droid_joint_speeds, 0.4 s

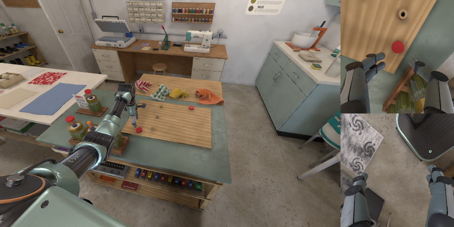R joints -41 8 86 5 -56 -50, 51 -300 639, -18 -4 -98, 61 78 -14, 126, tips 0 -75 146, 12 74 147, -12 74 147. L joints 41 25 58 19 -101 19, 588 451 965, 0 0 -100, -85 -53 0, 51, tips 0 35 145, 12 -34 146, -12 -34 146. Torso joints 822. Base. Camera 129 30 1588, 67 27 -69, 37 -93 0

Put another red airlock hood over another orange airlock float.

[0.00, 0.00, 0.00, 0.00, 0.00, 0.00, 0.00, 0.000, 0.000, 0.000, 0.000, 0.000, 0.000, 0.000, 0.000, 0.000, 0.00, -0.04, 0.00, -0.04, 0.00, 0.02, 0.59, 0.000, 0.000, 0.000, 0.000, 0.000, 0.000, 0.000, 0.000, 0.000, 0.000, 0.000, 0.000, 0.000]
